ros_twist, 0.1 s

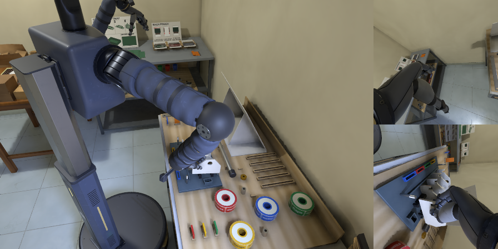R 251 -378 110, 53 -38 -76, 50 86 -8, 0, tips 18 40 124, 23 55 126, 4 53 125, -12 51 121, -27 51 110. L 528 295 481, 0 0 -100, -100 0 0, 96, tips 15 12 123, 21 -106 124, 4 -106 125, -13 -107 122, -28 -104 102. Base. Camera -305 -808 891, 58 53 -62, 67 -75 -1

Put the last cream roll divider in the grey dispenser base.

right_twist: {linear: {x: -0.010, y: 0.025, z: -0.031}, angular: {x: 0.00, y: 0.00, z: 0.00}}
right_gripper: {position: 0.000}
right_thumb: {thumb_x: 0.000, thumb_y: 0.000, thumb_z: 0.000}
right_index: {index_x: 0.000, index_y: 0.000, index_z: 0.000}
right_middle: {middle_x: 0.000, middle_y: 0.000, middle_z: 0.000}
right_ring: {ring_x: 0.000, ring_y: 0.000, ring_z: 0.000}
right_little: {little_x: 0.000, little_y: 0.000, little_z: 0.000}
left_twist: {linear: {x: 0.000, y: 0.000, z: 0.000}, angular: {x: 0.00, y: 0.00, z: 0.00}}
left_gripper: {position: 0.096}
left_thumb: {thumb_x: 0.000, thumb_y: 0.000, thumb_z: 0.000}
left_index: {index_x: 0.000, index_y: 0.000, index_z: 0.000}
left_middle: {middle_x: 0.000, middle_y: 0.000, middle_z: 0.000}
left_ring: {ring_x: 0.000, ring_y: 0.000, ring_z: 0.000}
left_little: {little_x: 0.000, little_y: 0.000, little_z: 0.000}
cmd_vel: {linear: {x: 0.000, y: 0.000}, angular: {z: 0.00}}
